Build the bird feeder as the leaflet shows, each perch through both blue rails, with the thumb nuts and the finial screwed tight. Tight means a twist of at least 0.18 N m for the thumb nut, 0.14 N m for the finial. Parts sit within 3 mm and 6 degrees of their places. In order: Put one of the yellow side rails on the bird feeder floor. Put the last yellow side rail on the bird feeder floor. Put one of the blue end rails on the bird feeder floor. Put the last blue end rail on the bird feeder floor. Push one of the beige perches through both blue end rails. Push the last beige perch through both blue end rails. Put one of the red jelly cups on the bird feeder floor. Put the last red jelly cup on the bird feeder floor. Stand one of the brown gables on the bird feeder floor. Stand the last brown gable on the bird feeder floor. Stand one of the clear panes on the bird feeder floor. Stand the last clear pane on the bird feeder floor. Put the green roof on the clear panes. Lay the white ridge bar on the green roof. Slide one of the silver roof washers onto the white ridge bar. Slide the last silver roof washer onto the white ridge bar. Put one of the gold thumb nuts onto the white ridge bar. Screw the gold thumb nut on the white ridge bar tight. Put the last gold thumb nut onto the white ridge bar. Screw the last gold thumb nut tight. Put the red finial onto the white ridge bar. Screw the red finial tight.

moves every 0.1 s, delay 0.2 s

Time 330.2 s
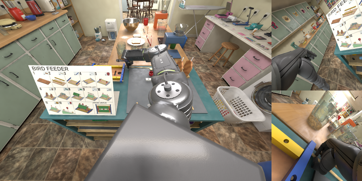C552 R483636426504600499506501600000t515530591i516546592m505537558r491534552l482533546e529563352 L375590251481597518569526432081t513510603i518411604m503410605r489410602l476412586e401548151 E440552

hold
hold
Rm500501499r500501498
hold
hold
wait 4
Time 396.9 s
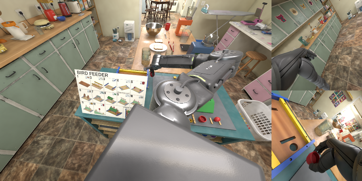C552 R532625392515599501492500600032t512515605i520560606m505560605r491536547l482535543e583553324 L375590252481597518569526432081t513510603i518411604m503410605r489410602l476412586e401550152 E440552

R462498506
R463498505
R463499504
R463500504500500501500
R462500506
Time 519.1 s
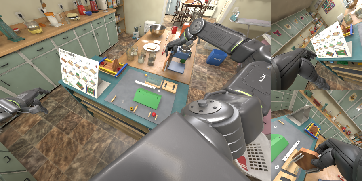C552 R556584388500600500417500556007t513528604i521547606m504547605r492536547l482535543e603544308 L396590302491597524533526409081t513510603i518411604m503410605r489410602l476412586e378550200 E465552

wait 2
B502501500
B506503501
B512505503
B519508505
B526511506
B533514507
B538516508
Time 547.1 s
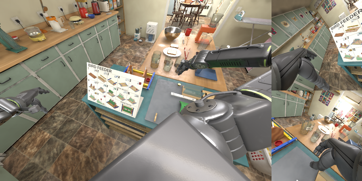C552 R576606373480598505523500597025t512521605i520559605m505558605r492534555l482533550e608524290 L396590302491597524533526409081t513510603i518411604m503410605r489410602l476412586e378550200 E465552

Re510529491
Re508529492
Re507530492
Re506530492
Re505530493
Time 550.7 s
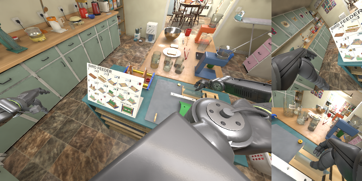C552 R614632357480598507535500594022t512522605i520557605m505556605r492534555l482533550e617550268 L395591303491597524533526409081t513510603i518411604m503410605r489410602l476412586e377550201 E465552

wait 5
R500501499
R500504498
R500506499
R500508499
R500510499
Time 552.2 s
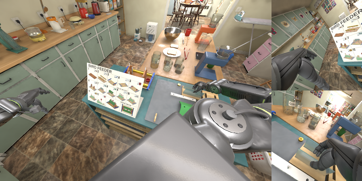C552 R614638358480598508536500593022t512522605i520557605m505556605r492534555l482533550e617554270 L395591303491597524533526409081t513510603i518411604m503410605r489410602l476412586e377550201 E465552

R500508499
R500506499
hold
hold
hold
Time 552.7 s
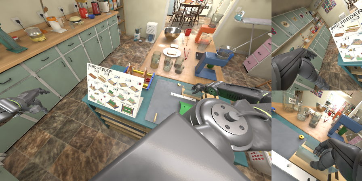C552 R614642358481598508536500593022t512522605i520557605m505556605r492534555l482533550e617557271 L395591303491597524533526409081t513510603i518411604m503410605r489410602l476412586e377550201 E465552

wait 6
R499499498t500506500i500496500m500495500
hold
Rt500506500i500496500m500495500
R500499498t500506500i500496500m500495500
Rt500506500i500496500m500495500
Rt500506500i500495500m500495500
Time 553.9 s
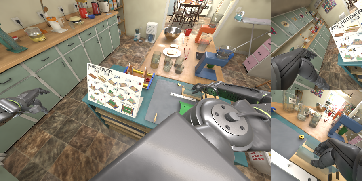C552 R613642358481598508536500593013t512527605i520553605m505552605r492534555l482533550e617557271 L395591303491597524533526409081t513510603i518411604m503410605r489410602l476412586e377550201 E465552

Rt500506500i500495500m500495500
Rt500505500i500495500m500495500
Rt500501499i500495500m500500499
Rt500503499i500496500m500498499
Rt501512496i499497498m500495497r500500499
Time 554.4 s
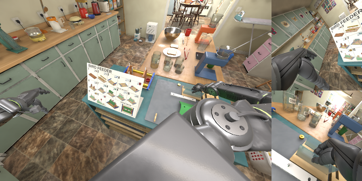C552 R613642358481598508536500593001t512533606i520547605m505546606r492534555l482533550e617557271 L395591303491597524533526409081t513510603i518411604m503410605r489410602l476412586e377550201 E465552

Rt502519493i498495497m499492496r500500498l500500498
Rt502523491i498493496m499491496l501500498
Rt502521491i498492496m499490495r500500497
Rl501500498
Rt502519492r500500498
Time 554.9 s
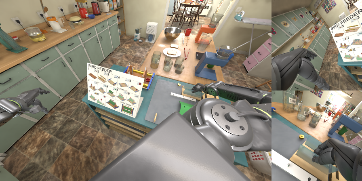C552 R613642358481598508536500593000t512535605i520546605m505546605r492534554l482533549e617557271 L395591303491597524533526409081t513510603i518411604m503410605r489410602l476412586e377550201 E465552

Rr500500498l500500498
hold
R500498499r500500498l500500498
hold
R500496499r500500498l500501498
R499495499
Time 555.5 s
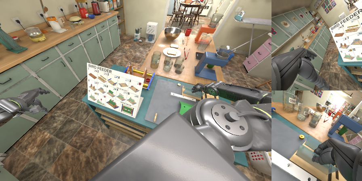C552 R614642358481598508536500593000t512535605i519546605m507546606r492534550l482533545e617557271 L395591303491597524533526409081t513510603i518411604m503410605r489410602l476412586e377550201 E465552

R499494498
R500494498r499501499l500501499
R500494498
R500494498
R500494499
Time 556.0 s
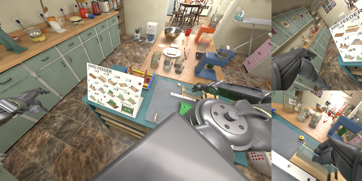C552 R613640358481598508536500593000t512535605i519546605m507546606r492534548l482534543e617556270 L395591303491597524533526409081t513510603i518411604m503410605r489410602l476412586e377550201 E465552

R500494500t503519492m498489495r500501499
R500492500
R500490499
R500489499
R500488499
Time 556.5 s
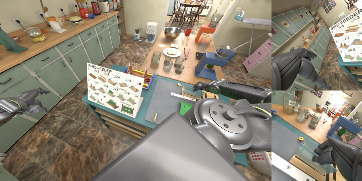C552 R613638358481598508536500593000t513535605i519546605m507545606r491535547l482535543e617554270 L395591303491597524533526409081t513510603i518411604m503410605r489410602l476412586e377550201 E465552

R500488498
R500488498
R500490498
R500492498
R500495498
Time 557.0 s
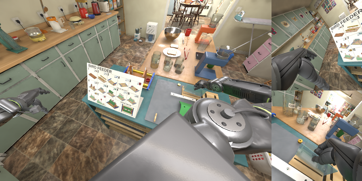C552 R613633358481598508536500593000t513535605i519546605m507545606r491535547l482535543e617551269 L395591303491597524533526409081t513510603i518411604m503410605r489410602l476412586e377550201 E465552

hold
Rt501520492m497489494r500501500
hold
hold
hold
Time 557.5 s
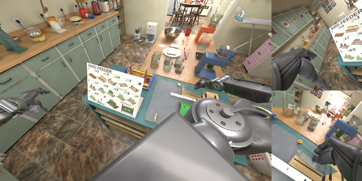C552 R613631358481598508536500593000t513535605i519546605m506545606r492536547l482535543e617550268 L395591303491597524533526409081t513510603i518411604m503410605r489410602l476412586e377550201 E465552

hold
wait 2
R496496500
R492493502
R487490505
R482488507
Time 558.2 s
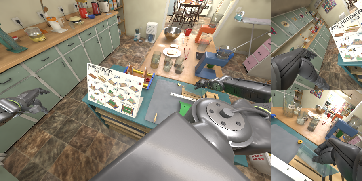C552 R613631358481598508536500593000t512535605i519546605m504545606r492536547l482535543e617550268 L395591303491597524533526409081t513510603i518411604m503410605r489410602l476412586e377550201 E465552

R479486509e500506502
R477485509
R478485509
R478486508
R478486508
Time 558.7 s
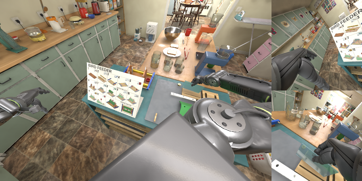C552 R605625362481598508536500593000t512535605i519546605m504545606r492536547l482535543e617551269 L395590303491597524533526409081t513510603i518411604m503410605r489410602l476412586e377550201 E465552

R477486509
R476486512
R475487515501499499500
R475488518
R475489520501499498500
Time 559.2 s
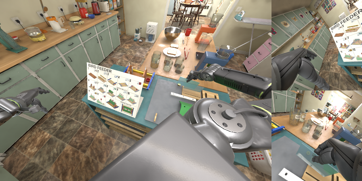C552 R594619367481598508536500593000t512535605i519546605m504545606r492536547l482535543e617551272 L395590303491597524533526409081t513510603i518411604m503410605r489410602l476412586e377550201 E465552

R474490520e495505524
R474490520501499498500
R474490520t501520491i499492497m500490494
R475490520501498498500
R475490520
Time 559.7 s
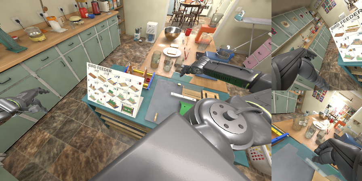C552 R583615376484598508534498594000t512535605i519546605m504545606r492536547l482535543e615552283 L396590302491597524533526409081t513510603i518411604m503410605r489410602l476412586e377550200 E465552

R476489520501498498500
R475489520
R475490519501499498500
R472492519
R470494519
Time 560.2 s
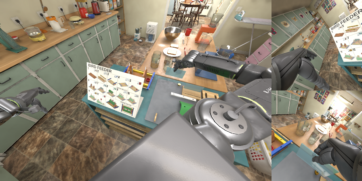C552 R572611385486599509532496595000t512535605i520546605m504545605r492536547l482535543e611552294 L396590302491597524533526409081t513510603i518411604m503410605r489410602l476412586e377550200 E465552

R468496519
R467497518
R466497517
R466497516
R465498517
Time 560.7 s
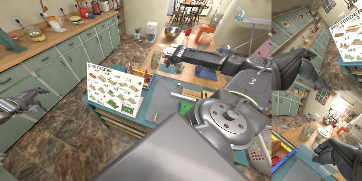C552 R559609394487599509532496595000t512536605i520546605m504545605r492536547l482535543e604552307 L396590302491597524533526409081t513510603i518411604m503410605r489410602l476412586e378550200 E465552

R466499518t500519492i498491497m501490495
R469499515
R472499511e479496521
R474499508
R476500508
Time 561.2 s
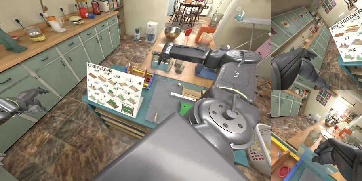C552 R544609402487599509532496595000t512535605i520546605m506545606r492536547l482535543e594552319 L396590302491597524533526409081t513510603i518411604m503410605r489410602l476412586e378550200 E465552

R476501508
R476500509
R476499509
R476499509
R477499508
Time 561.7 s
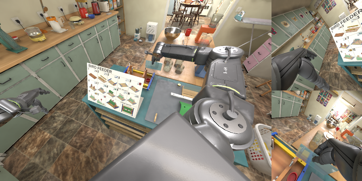C552 R533610406487599509532496595000t512535605i519546605m506545606r492536547l482535543e585552326 L396591302491597524533526409081t513510603i518411604m503410605r489410602l476412586e378550200 E465552

R477499507
R476499507e477498513
R475500507
R475500509
R475500510
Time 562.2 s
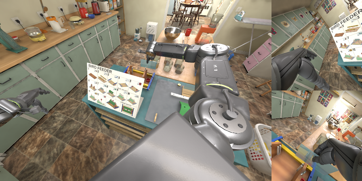C552 R522610410487599509532496595000t512535605i519546605m506545606r492536547l482535543e576552331 L396590302491597524533526409081t513510603i518411604m503410605r489410602l476412586e378550200 E465552

R476500510
R477500509t502519492
R477500508
R477499507
R480499505
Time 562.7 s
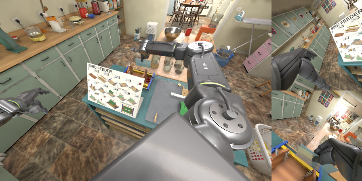C552 R512611415487599509532496595000t512535605i519546605m506545606r492536547l482535543e565552336 L396590302491597524533526409081t513510603i518411604m503410605r489410602l476412586e378550200 E465552

R486499503
R493499501
R497499500
hold
hold
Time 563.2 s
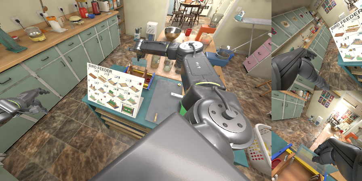C552 R505611417487599509532496595000t512535605i519546605m506545606r492536547l482535543e557553338 L396590302491597524533526409081t513510603i518411604m503410605r489410602l476412586e378550200 E465552

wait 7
R500501499500501500500
R500504499500503501500
R500505500500504501500
R500505500501504501500
R500504500
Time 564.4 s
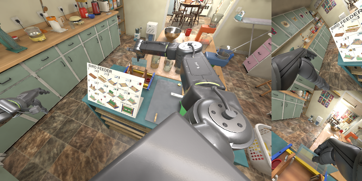C552 R505612418487599509533496594000t512535605i519546605m506545606r492536547l482535543e556554338 L396590302491597524533526409081t513510603i518411604m503410605r489410602l476412586e378550200 E465552

R500504499
R500504499
R500503499
hold
hold
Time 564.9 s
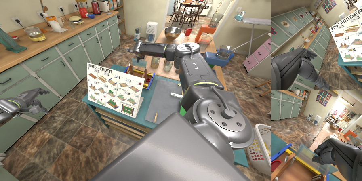C552 R505614418486598511536495593000t512535605i519546605m506545606r492536547l482535543e555555338 L396590302491597524533526409081t513510603i518411604m503410605r489410602l476412586e378550200 E465552

R501499498
hold
hold
hold
hold
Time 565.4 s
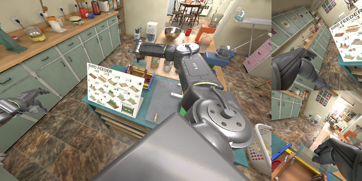C552 R505615418486598511536495593000t512535605i519546605m506545606r492536547l482535543e555555338 L396590302491597524533526409081t513510603i518411604m503410605r489410602l476412586e378550200 E465552

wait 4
R500499499
R500500499
R500502499
R500503499
R500503499
R500503498
R501503498e495499502
R501504498
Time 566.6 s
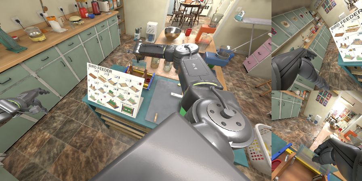C552 R504616418486598511536495593000t512535605i519546605m506545606r492536547l482535543e555556338 L396590302491597524533526409081t513510603i518411604m503410605r489410602l476412586e378550200 E465552

R501503498
R500503498
R501504498
R501504499t503519492
R501503499
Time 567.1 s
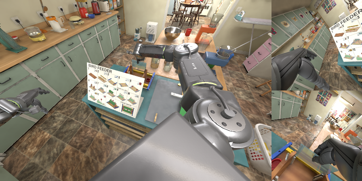C552 R505618418486598511536495593000t512535605i519546605m506545606r492536547l482535543e554555338 L396590302491597524533526409081t513510603i518411604m503410605r489410602l476412586e378550200 E465552

R500502499
hold
hold
hold
hold
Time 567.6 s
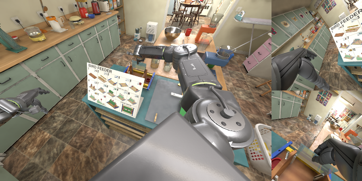C552 R505619418486598511536495593000t513535605i519546605m506545606r492536547l482535543e554556338 L396590302491597524533526409081t513510603i518411604m503410605r489410602l476412586e378550200 E465552

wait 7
R501500498
hold
R501501498
R500501499
R500501499
R500501499
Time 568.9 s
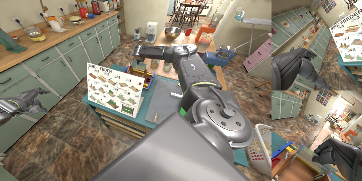C552 R505620418486598511536495593000t513535605i519546605m506545606r492536547l482535543e554556338 L396590302491597524533526409081t513510603i518411604m503410605r489410602l476412586e378550200 E465552

hold
R501501499
R501501499
R500501498
R500501498
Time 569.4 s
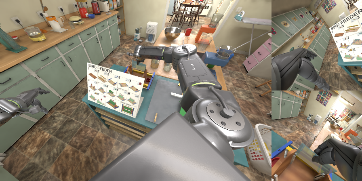C552 R505620418486598511536495593000t513535605i519546605m506545606r492536547l482535543e554557339 L396590302491597524533526409081t513510603i518411604m503410605r489410602l476412586e378550200 E465552

hold
hold
hold
hold
hold
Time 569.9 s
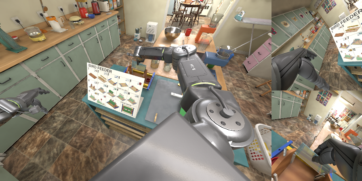C552 R505621418486598511536495593000t513535605i519546605m506545606r492536547l482535543e554557339 L396590302491597524533526409081t513510603i518411604m503410605r489410602l476412586e378550200 E465552

hold
hold
hold
R501500499
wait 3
R500498499499499499500
R499498499499499498500
R498497499498500497500
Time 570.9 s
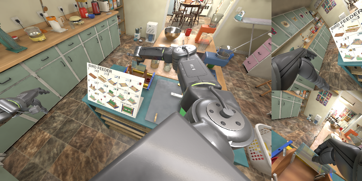C552 R505621418486598511536495593000t513535605i519546605m506545606r492536547l482535543e554557339 L396590302491597524533526409081t513510603i518411604m503410605r489410602l476412586e378550200 E465552

R498497500498500496500
R498496500498500495500
R497495500498500495500
R497495500498500495500
R497495500498500495500
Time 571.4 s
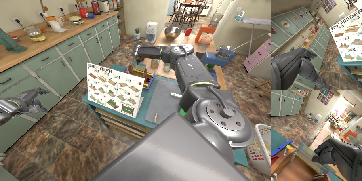C552 R504620418491599508535496593000t513535605i519546605m506545606r492536547l482535543e551557339 L396590302491597524533526409081t513510603i518411604m503410605r489410602l476412586e378550200 E465552

R497496500498499495500
R497496500498499495500
R498497499498500496500
R500499499
R502500498500500499500
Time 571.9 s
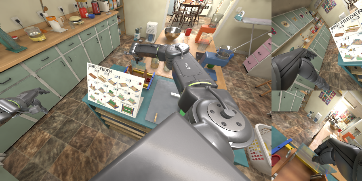C552 R503619419498600504534497594000t513535605i519546605m506545606r492536547l482535543e546556339 L396590302491597524533526409081t513510603i518411604m503410605r489410602l476412586e378550200 E465552

R503500497
R503500497
R504500497
hold
R503500498
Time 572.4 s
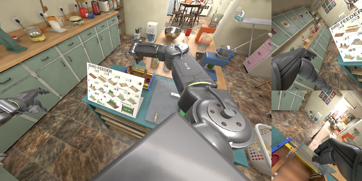C552 R503619418500600504534496594000t513535605i519546605m506545606r492536547l482535543e546556340 L396590302491597524533526409081t513510603i518411604m503410605r489410602l476412586e378550200 E465552

Rt501519492m498489494
hold
hold
Rm501491496
hold
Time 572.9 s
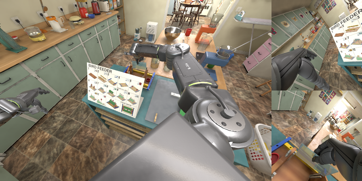C552 R504619418500600504534496594000t512535605i519546605m503545606r492536547l482535543e547556339 L396590302491597524533526409081t513510603i518411604m503410605r489410602l476412586e378550200 E465552

hold
Rm499489494
hold
hold
Rt502518492m501491495
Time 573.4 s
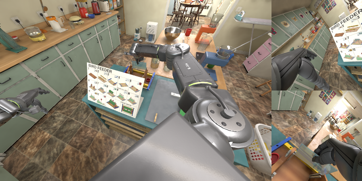C552 R504619418500600504534496594000t512535605i519546605m504545606r492536547l482535543e547556339 L396590302491597524533526409081t513510603i518411604m503410605r489410602l476412586e378550200 E465552

hold
R500498499
R500498499500500501500
R501497499501500502500
R503497498501500503500
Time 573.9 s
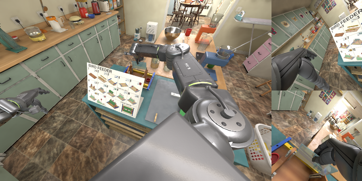C552 R504619418500600504534496594000t512535605i519546605m505545606r492536547l482535543e546556339 L396590302491597524533526409081t513510603i518411604m503410605r489410602l476412586e378550200 E465552

R503496498501500503500
R503496498501500503500
R502496499501500503500
R502497498502500503500
R501498498502500503500
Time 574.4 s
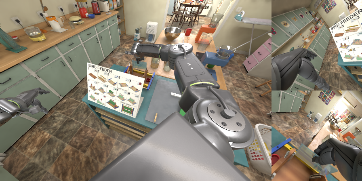C552 R505618418496600505535497594000t512535605i519546605m505545606r492536547l482535543e549556339 L396590302491597524533526409081t513510603i518411604m503410605r489410602l476412586e378550200 E465552

R501499498502500503500
R501500498502501504500
R501500498502501504500
R500500498502500504500
R500500498502500504500
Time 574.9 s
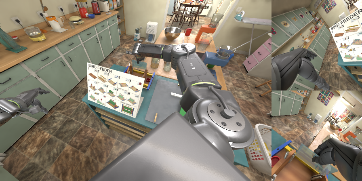C552 R505618418491599508535496593000t512535605i519546605m505545606r492536547l482535543e552556339 L396590302491597524533526409081t513510603i518411604m503410605r489410602l476412586e378550200 E465552

hold
R501501498
hold
R500501499
R500501499
